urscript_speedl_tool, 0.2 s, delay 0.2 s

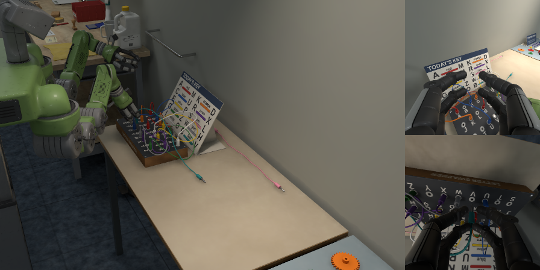R -304 916 1785, 33 91 25, -61 0 79, 13, tips 19 -14 147, 18 15 147, -18 6 147, -18 -11 147. L -296 713 1912, 91 39 -15, -16 0 -99, 21, tips 18 19 147, 18 -18 147, -18 -18 146, -18 19 147. Base. Camera 1051, 0 49 87, 100 -1 0

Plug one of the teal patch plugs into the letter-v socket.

speedl(in_tool([0.021, 0.000, 0.039, 0.00, 0.00, 0.00]), a=5) # right
rq_move(228) # right
set_thumb([0.000, 0.000, 0.000]) # right
set_index([0.000, 0.000, 0.000]) # right
set_middle([0.000, 0.000, 0.000]) # right
set_ring([0.000, 0.000, 0.000]) # right
speedl(in_tool([0.000, 0.000, 0.000, 0.00, 0.00, 0.00]), a=5) # left
rq_move(213) # left
set_thumb([0.000, 0.000, 0.000]) # left
set_index([0.000, 0.000, 0.000]) # left
set_middle([0.000, 0.000, 0.000]) # left
set_ring([0.000, 0.000, 0.000]) # left
set_base([0.000, 0.000, 0.00])
